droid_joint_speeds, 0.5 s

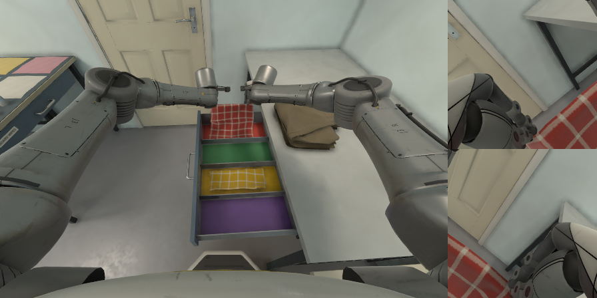R joints 78 32 -94 62 56 -37 61, 872 -129 838, 7 1 -100, 99 15 7, 0, tips 18 45 134, 25 52 135, 7 53 136, -11 52 131. L joints 83 24 -101 60 53 -43 78, 860 50 837, 7 0 -100, -100 3 -7, 0, tips 19 -53 132, 27 -58 137, 6 -48 133, -11 -52 132. Torso joints 684. Base. Head 0 52. Camera 133 -1 1375, 62 0 -79, 0 -100 0

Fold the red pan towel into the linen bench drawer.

[0.01, -0.05, 0.00, -0.09, 0.06, 0.01, -0.07, 1.00, 0.000, 0.000, 0.000, 0.000, 0.000, 0.000, 0.000, 0.000, 0.000, 0.000, 0.000, 0.000, 0.00, -0.04, 0.00, -0.10, 0.06, 0.03, -0.08, 1.00, 0.000, 0.000, 0.000, 0.000, 0.000, 0.000, 0.000, 0.000, 0.000, 0.000, 0.000, 0.000, 0.000, 0.000, 0.000, 0.000, 0.00, 0.00]
